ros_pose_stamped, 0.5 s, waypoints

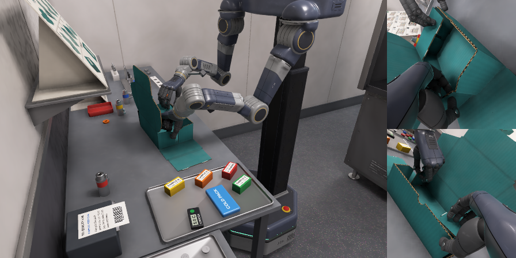R 472 -86 79, 33 20 -92, 78 49 39, 38, tips 15 20 124, 21 72 125, 4 72 125, -12 71 122, -27 69 109. L 558 99 40, 35 0 -94, 1 100 0, 0, tips 18 -37 106, 19 -51 107, 7 -45 63, -10 -43 56, -22 -42 51. Base. Camera 840 926 570, -37 -79 -50, -89 45 -4
right_pose: {position: {x: 0.4721, y: -0.0858, z: 0.0795}, orientation: {x: 0.476, y: 0.857, z: 0.172, w: 0.097}}
right_gripper: {position: 0.0376}
right_thumb: {thumb_x: 0.0153, thumb_y: 0.0195, thumb_z: 0.1242}
right_index: {index_x: 0.0207, index_y: 0.0718, index_z: 0.1255}
right_middle: {middle_x: 0.0043, middle_y: 0.0724, middle_z: 0.1249}
right_ring: {ring_x: -0.0124, ring_y: 0.0709, ring_z: 0.1220}
right_little: {little_x: -0.0274, little_y: 0.0693, little_z: 0.1093}
left_pose: {position: {x: 0.5585, y: 0.0992, z: 0.0397}, orientation: {x: 0.003, y: 0.984, z: -0.002, w: 0.177}}
left_gripper: {position: 0.0000}
left_thumb: {thumb_x: 0.0176, thumb_y: -0.0369, thumb_z: 0.1056}
left_index: {index_x: 0.0193, index_y: -0.0512, index_z: 0.1067}
left_middle: {middle_x: 0.0065, middle_y: -0.0452, middle_z: 0.0630}
left_ring: {ring_x: -0.0102, ring_y: -0.0430, ring_z: 0.0559}
left_little: {little_x: -0.0220, little_y: -0.0419, little_z: 0.0506}
base: {forward: 0.0000, left: 0.0000, turn_left: 0.000}

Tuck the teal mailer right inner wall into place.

right_pose: {position: {x: 0.4843, y: -0.0996, z: 0.0732}, orientation: {x: 0.368, y: 0.919, z: 0.133, w: 0.054}}
right_gripper: {position: 0.0541}
right_thumb: {thumb_x: 0.0150, thumb_y: 0.0150, thumb_z: 0.1243}
right_index: {index_x: 0.0207, index_y: 0.0786, index_z: 0.1255}
right_middle: {middle_x: 0.0043, middle_y: 0.0790, middle_z: 0.1249}
right_ring: {ring_x: -0.0123, ring_y: 0.0796, ring_z: 0.1218}
right_little: {little_x: -0.0275, little_y: 0.0838, little_z: 0.1099}
left_pose: {position: {x: 0.5583, y: 0.0998, z: 0.0330}, orientation: {x: 0.003, y: 0.985, z: -0.001, w: 0.173}}
left_gripper: {position: 0.0002}
left_thumb: {thumb_x: 0.0196, thumb_y: -0.0531, thumb_z: 0.0968}
left_index: {index_x: 0.0234, index_y: -0.0353, index_z: 0.0945}
left_middle: {middle_x: 0.0065, middle_y: -0.0452, middle_z: 0.0632}
left_ring: {ring_x: -0.0106, ring_y: -0.0425, ring_z: 0.0556}
left_little: {little_x: -0.0213, little_y: -0.0411, little_z: 0.0513}
